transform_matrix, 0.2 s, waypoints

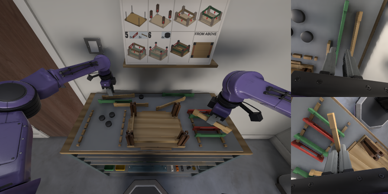R 376 -300 177, -1 0 -100, -75 67 0, 7. L 629 215 111, 0 0 -100, 100 -2 0, 20. Base. Camera 130 -1 592, 69 -1 -72, -1 -100 0
right matrix: -0.666 -0.746 -0.005 0.376 -0.746 0.666 -0.004 -0.300 0.007 0.001 -1.000 0.177; gripper: 0.007
left matrix: 0.019 1.000 0.001 0.629 1.000 -0.019 -0.004 0.215 -0.004 0.001 -1.000 0.111; gripper: 0.020
base: 0.000 0.000 0.000

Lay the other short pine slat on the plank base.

right matrix: -0.798 -0.602 -0.002 0.387 -0.602 0.798 -0.004 -0.278 0.004 -0.002 -1.000 0.184; gripper: 0.000
left matrix: 0.018 1.000 0.001 0.629 1.000 -0.018 -0.004 0.215 -0.004 0.001 -1.000 0.111
